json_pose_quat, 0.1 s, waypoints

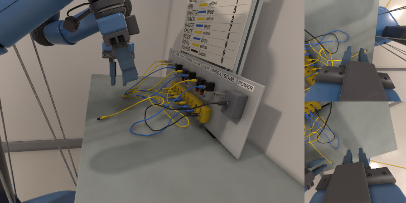R 372 -76 255, 38 4 -93, 9 -100 0, 23. L 323 94 180, 7 -14 -99, -100 -2 -6, 26. Base. Camera 405 -489 362, 5 92 -38, 99 -1 12
{"right": {"position": [0.372, -0.076, 0.255], "rotation": [0.010, -0.980, -0.044, -0.193], "gripper": 0.023}, "left": {"position": [0.323, 0.094, 0.180], "rotation": [0.026, 0.710, -0.700, 0.073], "gripper": 0.026}, "base": [0.000, 0.000, 0.000]}

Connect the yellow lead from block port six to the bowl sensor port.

{"right": {"position": [0.373, -0.077, 0.255], "rotation": [0.010, -0.981, -0.045, -0.191]}, "left": {"position": [0.305, 0.111, 0.158], "rotation": [0.024, 0.624, -0.780, 0.048]}}
